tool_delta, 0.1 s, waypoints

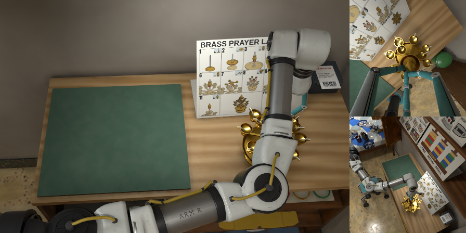R 345 926 630, 0 100 0, 32 0 -95, 12, tips 0 -14 199, -8 10 193, -10 1 198. Base. Camera 1183, 2 83 55, 100 -3 0

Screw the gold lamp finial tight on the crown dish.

R497497500500500500501t500501499i520496506m499505501 B500500500
